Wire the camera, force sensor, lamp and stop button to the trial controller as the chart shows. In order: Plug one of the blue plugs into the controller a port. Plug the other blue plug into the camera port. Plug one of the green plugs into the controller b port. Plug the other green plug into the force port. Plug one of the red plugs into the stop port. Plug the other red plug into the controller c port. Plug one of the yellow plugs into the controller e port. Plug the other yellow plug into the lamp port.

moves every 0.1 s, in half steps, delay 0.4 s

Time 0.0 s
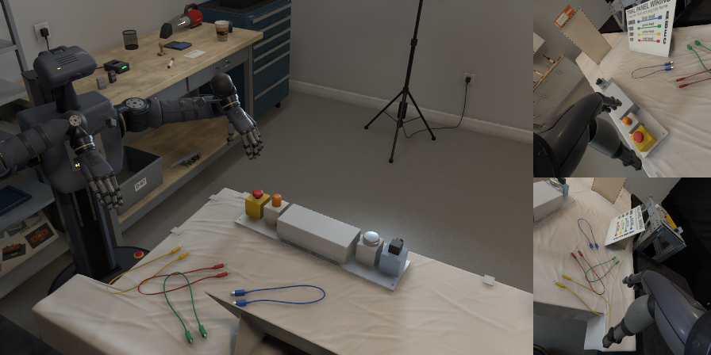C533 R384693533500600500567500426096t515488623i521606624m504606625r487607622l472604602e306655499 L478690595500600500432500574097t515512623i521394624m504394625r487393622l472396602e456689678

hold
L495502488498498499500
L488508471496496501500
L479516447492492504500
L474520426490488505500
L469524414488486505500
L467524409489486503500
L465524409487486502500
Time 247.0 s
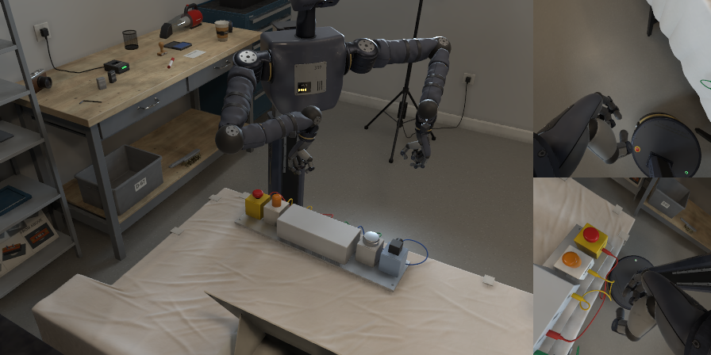C533 R536725612534586462429550550012t517528607i517566608m506543574r490540566l479539559e474672579 L635732641439578513427438528012t517471606i517434608m506457574r490460566l478461560e669644712

R504496499500500500500e509490499
hold
hold
hold
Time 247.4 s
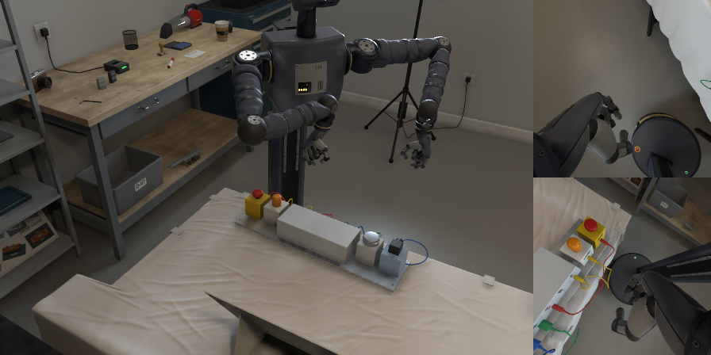C533 R547717613534586461428550548012t517528607i517566608m506543574r490540566l479539559e489663577 L635732641439578513427438528012t517471606i517434608m506457574r490460566l478461560e669644712

hold
hold
hold
hold
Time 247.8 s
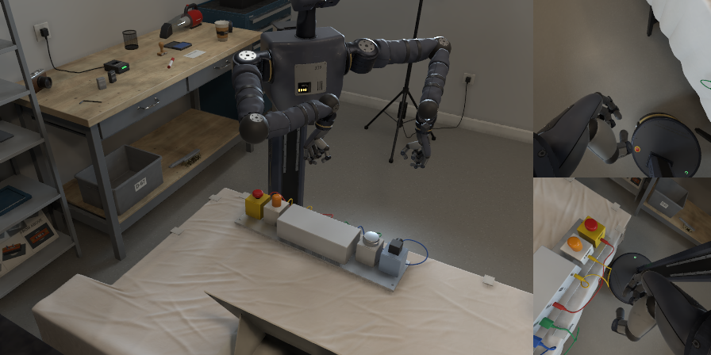C533 R548717613534586461428550548012t517528607i517566608m506543574r490540566l479539559e490661576 L635732641439578513427438528012t517471606i517434608m506457574r490460566l478461560e669644712

hold
hold
hold
hold
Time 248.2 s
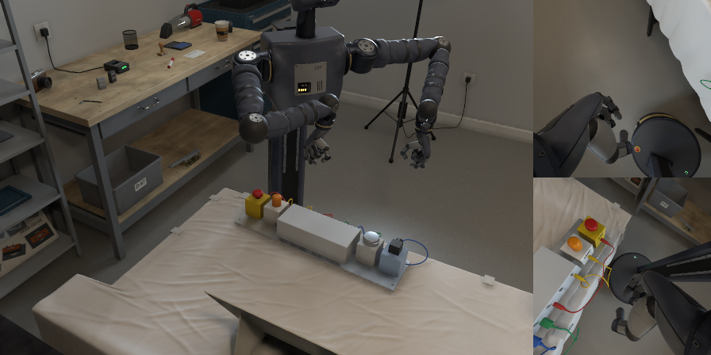C533 R548717613534586461428550548012t517528607i517566608m506543574r490540566l479539559e490661576 L635732641439578513427438528012t517471606i517434608m506457574r490460566l478461560e669644712

hold
hold
hold
hold
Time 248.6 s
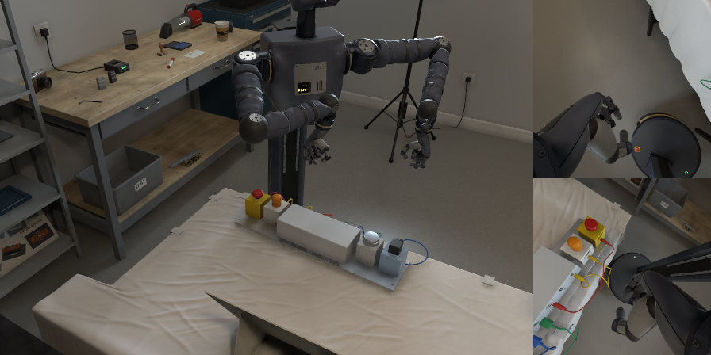C533 R548717613534586461428550548012t517528607i517566608m506543574r490540566l479539559e490662576 L635732641439578513427438528012t517471606i517434608m506457574r490460566l478461560e669644712

done
